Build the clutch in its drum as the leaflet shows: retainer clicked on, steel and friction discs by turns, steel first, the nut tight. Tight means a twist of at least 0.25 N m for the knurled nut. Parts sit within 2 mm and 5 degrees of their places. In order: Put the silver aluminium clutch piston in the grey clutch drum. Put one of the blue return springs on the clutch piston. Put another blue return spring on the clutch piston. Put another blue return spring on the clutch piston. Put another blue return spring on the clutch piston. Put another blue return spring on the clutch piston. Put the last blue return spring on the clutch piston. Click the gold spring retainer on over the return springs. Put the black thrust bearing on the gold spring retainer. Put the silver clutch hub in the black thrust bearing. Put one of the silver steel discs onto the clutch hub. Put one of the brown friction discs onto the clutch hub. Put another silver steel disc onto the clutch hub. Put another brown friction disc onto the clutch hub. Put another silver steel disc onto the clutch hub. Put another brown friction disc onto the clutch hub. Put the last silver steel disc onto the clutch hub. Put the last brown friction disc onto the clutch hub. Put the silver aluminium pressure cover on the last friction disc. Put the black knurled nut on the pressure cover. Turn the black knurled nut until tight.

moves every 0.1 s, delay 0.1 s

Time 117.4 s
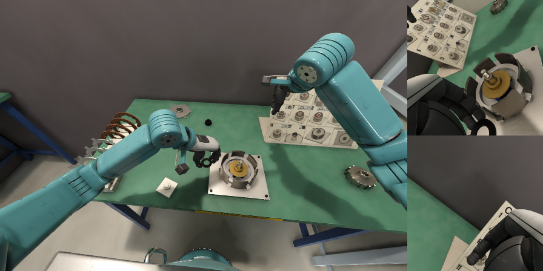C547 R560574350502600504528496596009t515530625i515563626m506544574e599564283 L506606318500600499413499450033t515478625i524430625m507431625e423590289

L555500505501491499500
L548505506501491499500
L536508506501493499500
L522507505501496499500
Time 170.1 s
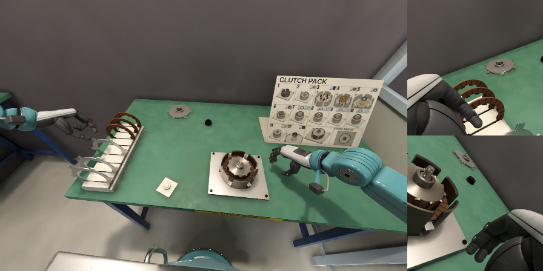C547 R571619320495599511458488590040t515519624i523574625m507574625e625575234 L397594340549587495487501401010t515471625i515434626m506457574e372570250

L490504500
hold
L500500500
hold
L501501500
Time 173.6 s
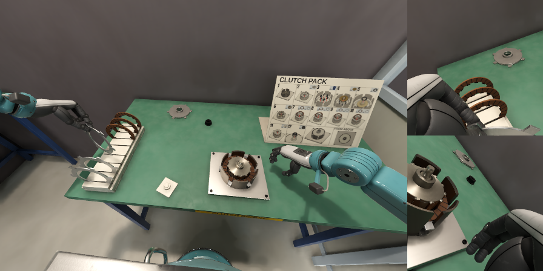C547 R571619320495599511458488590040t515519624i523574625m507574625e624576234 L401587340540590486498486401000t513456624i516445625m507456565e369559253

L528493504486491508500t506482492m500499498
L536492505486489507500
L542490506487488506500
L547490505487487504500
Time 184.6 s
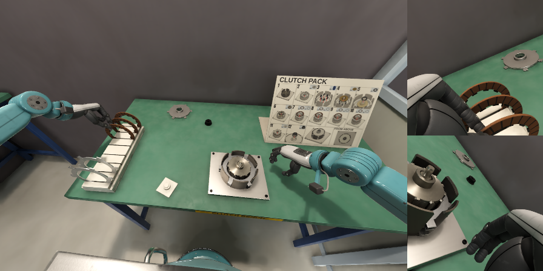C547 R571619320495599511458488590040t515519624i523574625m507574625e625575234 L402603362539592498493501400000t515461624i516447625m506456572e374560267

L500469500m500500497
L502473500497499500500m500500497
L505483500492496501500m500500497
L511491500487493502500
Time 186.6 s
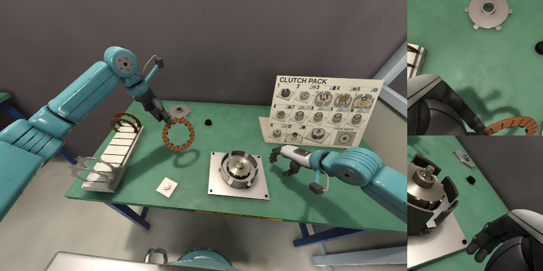C547 R571619320495599511458488590040t515519624i523574625m507574625e624575234 L472587347565566463545427448000t515460624i516447625m506455562e405561299

L548504480488486492500
L546505479489486491500
L545506478489487490500
L542507477489487490500
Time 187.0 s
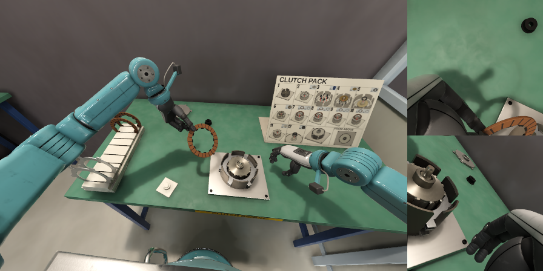C547 R571619320495599511458488590040t515519624i523574625m507574625e624575234 L492589338579552468544415471000t515460624i516447625m506455562e413567301

L540508477489487490500
L537510477489488490500
L534512478489488489500
L529514481490489488500
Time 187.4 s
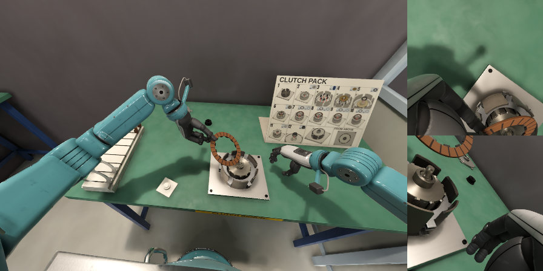C547 R571619320495599511458488590040t515519624i523574625m507574625e624575234 L509592329590535476534406492000t515460624i516447625m506455562e419576299

L524515484490489488500
L517518487491490489500t503488496
L510522491492492490500
L505524495494494492500
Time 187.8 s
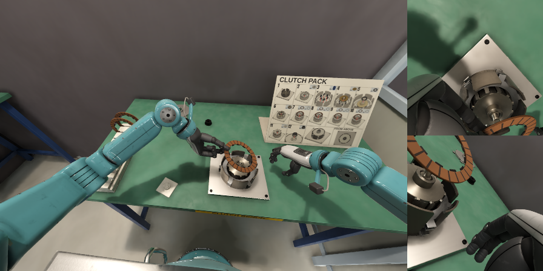C547 R571619320495599511458488590040t515519624i523574625m507574625e624575234 L518598323598517487519402510000t515461624i516447625m506455562e422587292

L502524499
L500519500
L500510500
hold
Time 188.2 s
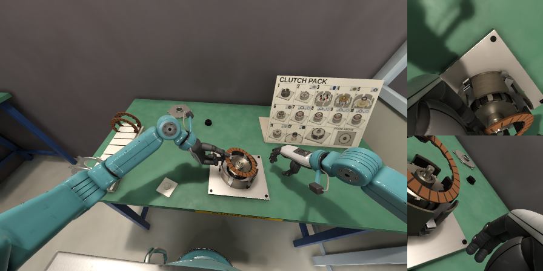C547 R571619320495599511458488590040t515519624i523574625m507574625e624575234 L519607322599512490513402514000t515461624i516447625m506455562e421593286

hold
hold
L500504499503498496500
L499509498505495492500
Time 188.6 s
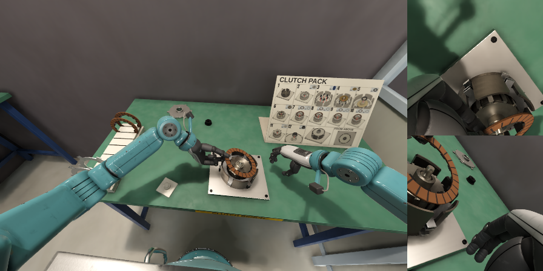C547 R571619320495599511458488590040t515519624i523574625m507574625e624575234 L519607323599511490513402514000t515461624i516447625m506455562e421593286

L499512497505494491500
L500511498505495492500
L501511499503499495500
L501511501501502497500
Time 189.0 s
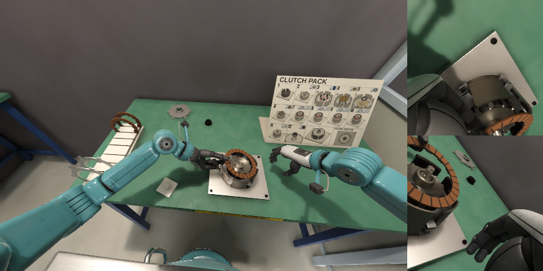C547 R571619320495599511458488590040t515519624i523574625m507574625e625575234 L519611322600500498501400507000t515461624i516447625m506455562e418598278

L501511502499503497500
L500511502499503496500
L499512501499502496500
L498511501499500496500
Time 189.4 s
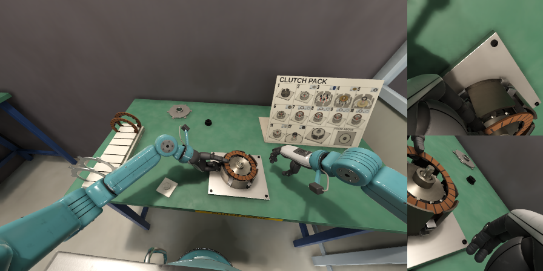C547 R571619320495599511458488590040t515519624i523574625m507574625e624575234 L519616322600496493496400508000t515461624i517447625m506455562e419599276

L498507500
hold
Lt502486495i502510496
hold
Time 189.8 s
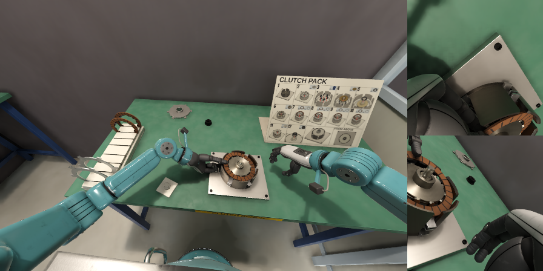C547 R571619320495599511458488590040t515519624i523574625m507574625e624575234 L519618323600493494493401509000t516461624i517448625m506455562e419600275

hold
L499500500t501493498i501505498
L499499500t500501500i499500500
Li499499500
L499498501500501500500t500501500i499499500
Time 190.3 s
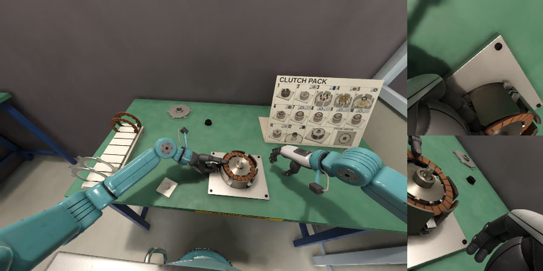C547 R571619320495599511458488590040t515519624i523574625m507574625e624575234 L519618323600493494494401509000t515462625i517447625m506455562e419600275

L496497501501501502500t500501500i500498500
L493497501501501505500t500502500i500498500
L487498502501501510500t500508500i499491500m500501504
L481498503502502515500i499488499
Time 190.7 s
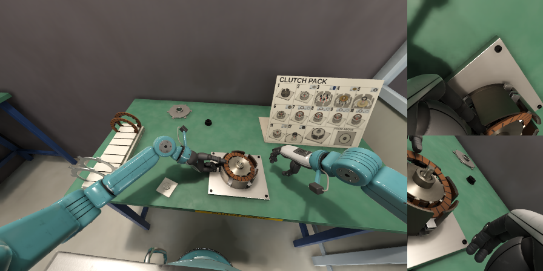C547 R571619320495599511458488590040t515519624i523574625m507574625e624575234 L517617323600496493497400508000t515464625i516444625m506455562e418599276

L478495503502502513500i499488499m500501508
L481493502501502508500i499496500m500500505
L489494501i500501501m500500503
L496497501m500500502
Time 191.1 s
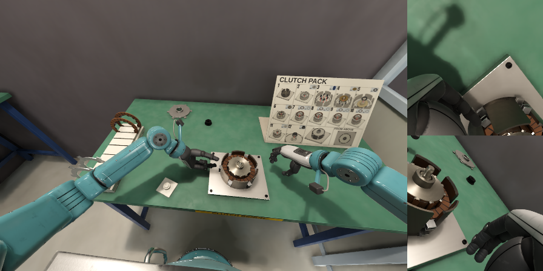C547 R571619320495599511458488590040t515519624i523574625m507574625e625575234 L509616324599513491514401506012t515471625i515432625m506457570e413594280

Lm500500502
L500500500m500500502
Lm500500502
L494498500502501499500t500499500i500501500m500500502
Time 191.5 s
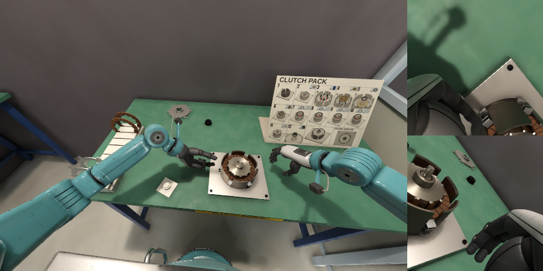C547 R571619320495599511458488590040t515519624i523574625m507574625e624575234 L508615324599514490514401505011t515471625i515434626m507457572e412594280

L483494502506503497500e483494496
L470489505510506496500
L459486506514508495500
L453486506517509494500
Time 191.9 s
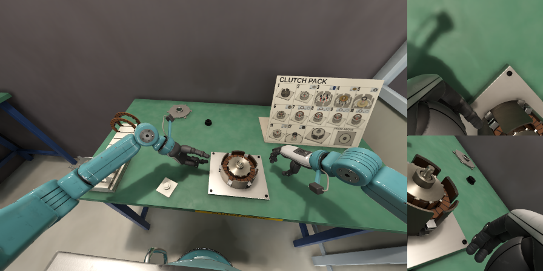C547 R571619320495599511458488590040t515519624i523574625m507574625e625575234 L499612325598511486510401494010t515471625i516435626m507457574e406592279

L450487505518508494500
L449487504518508495500
L448488504519507497500
L447489503519506498500
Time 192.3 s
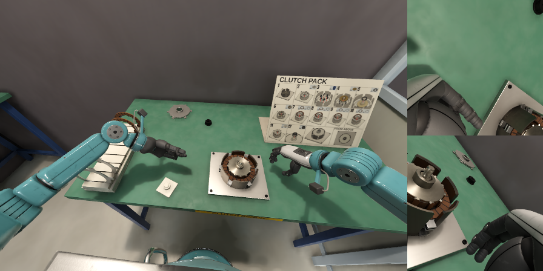C547 R571619320495599511458488590040t515519624i523574625m507574625e625575234 L478606327597509477501405468010t515470625i516435626m507457574e392586271

L446489502519506499500
L446489500519506500500
L446490499520505501500
L447490497520505503500
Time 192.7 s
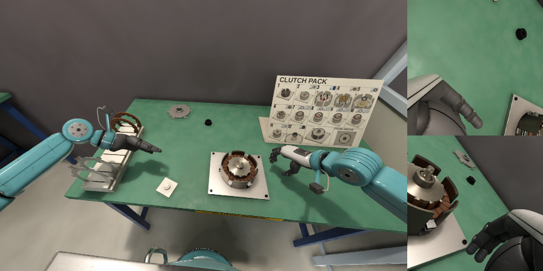C547 R571619320495599511458488590040t515519624i523574625m507574625e625575234 L456602328595515472497418443010t515470625i516435626m507457574e380578261

L448490496519505504500
L450490495519505505500
L452490494519504507500
L455490494518504508500
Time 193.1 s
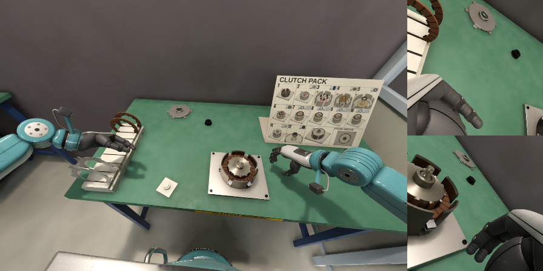C547 R571619320495599511458488590040t515519624i523574625m507574625e625575234 L434598326592529473497437423010t515470625i516435626m507457574e372568250

L458491494517504509500
L460492493517504510500
L463493493516504511500
L467494493515504512500
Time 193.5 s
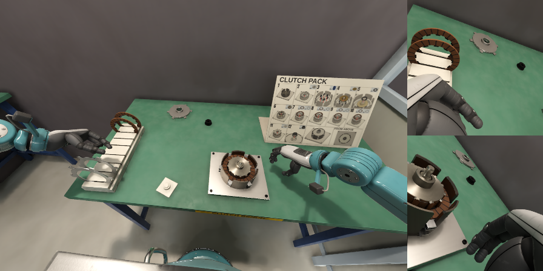C547 R571619320495599511458488590040t515519624i523574625m507574625e625575234 L416595324585547478500458409009t515470625i516435626m507457574e369565240

L470495494515505513500
L473496494514505513500
L475497495513505514500
L477499495513505515500
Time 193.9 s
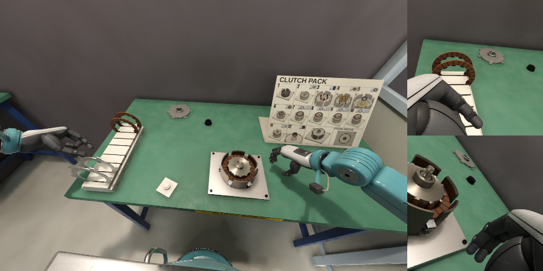C547 R571619320495599511458488590040t515519624i523574625m507574625e625575234 L403593322574566485500479402009t515470625i516435626m507457574e370568234

L480501496512505515500
L482503496511506515500
L483504497510506515500
L488503498508504512500
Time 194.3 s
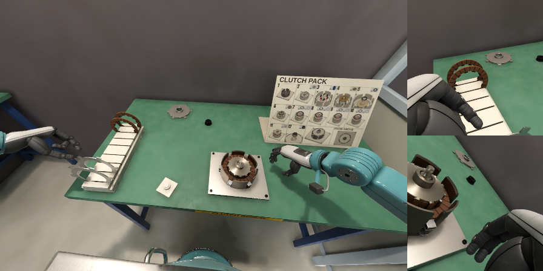C547 R571619320495599511458488590040t515519624i523574625m507574625e624575234 L394595320556582493495495400009t515470625i516435626m507457574e371570230

L494501499
hold
hold
hold
L504506501
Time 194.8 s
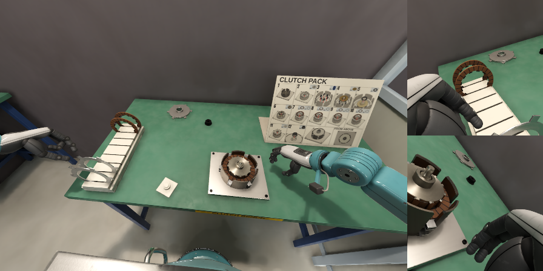C547 R571619320495599511458488590040t515519624i523574625m507574625e625575234 L391595320550587496493500400009t515470625i516435626m507457574e372571228

L508512501
L510514501
L509514500
L508513500
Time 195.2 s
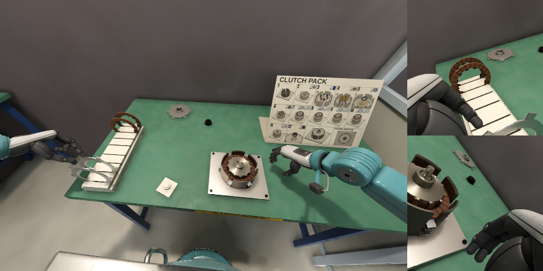C547 R571619320495599511458488590040t515519624i523574625m507574625e624575234 L394599320550587496493500400009t515470625i516435626m507457574e373573228

L507512499
hold
L501503500499501500500
hold
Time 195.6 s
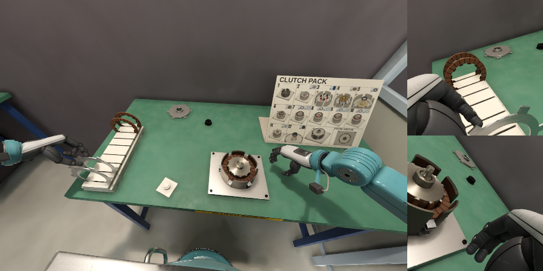C547 R571619320495599511458488590040t515519624i523574625m507574625e624575234 L397604320550587496493500400009t515470625i516435626m507457574e374574227

L500500500500500500500
hold
hold
Lt500494500i500505500
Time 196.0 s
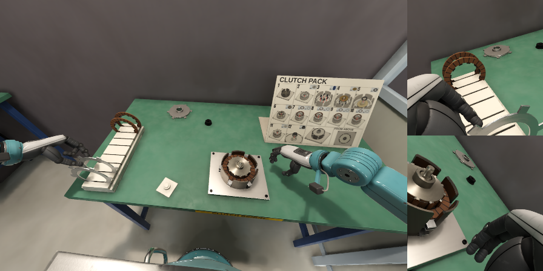C547 R571619320495599511458488590040t515519624i523574625m507574625e624575234 L397604320550587496492500400009t515470625i516435626m507457574e374574227

hold
Lt500494500i500506500
Lt500494500i501506500
Lt500495500i501506500
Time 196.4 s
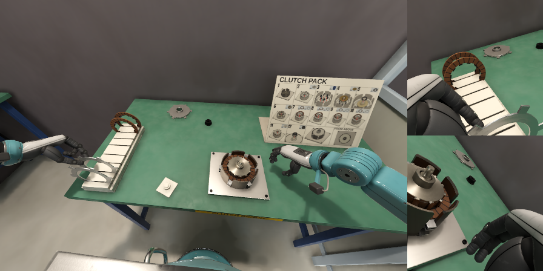C547 R571619320495599511458488590040t515519624i523574625m507574625e624575234 L397604320550587496492500400002t515465625i516440626m507457574e374574227

Lt500494500i501506500
Lt500497499
Lt500490497i501509497m500500499
Lt502483493i503516492m500500497
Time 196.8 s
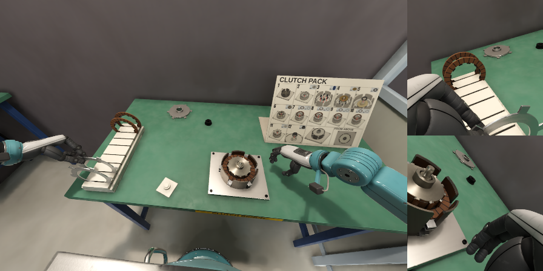C547 R571619320495599511458488590040t515519624i523574625m507574625e624575234 L397604320550587496492500400000t515460625i516445627m507457574e374574227

Lt502478491i504521490
Lm500500497
Lm500500497
Lm500500497
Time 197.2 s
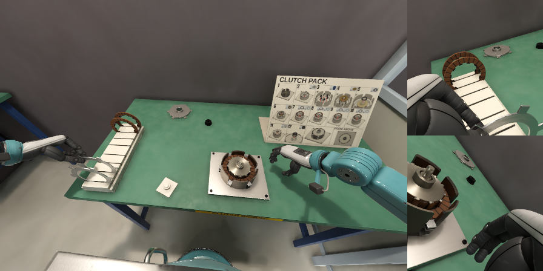C547 R571619320495599511458488590040t515519624i523574625m507574625e625575234 L397604320550587496492500400000t515458624i516447625m507456570e374574227

Lm500500497e504507502
Le508514504
L500496501m500500497e508514505
L500486500e502504505
